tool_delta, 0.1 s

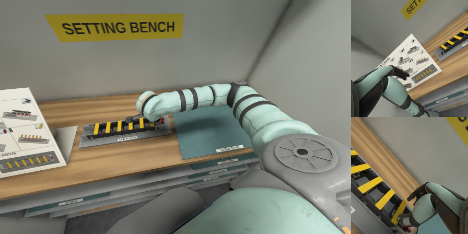R -89 465 365, 0 100 1, -19 -1 98, 23, tips 13 15 104, 13 65 106, 5 37 63. L -436 278 7, 0 100 -1, 49 -1 -87, 81, tips 13 10 103, 18 -89 104, 3 -90 105. Base. Head -29 47. Camera 541, 3 78 62, 100 -4 0

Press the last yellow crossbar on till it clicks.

R500499480501499500523t500483500i500516500m500500500 L500501500500500500500 B500500500
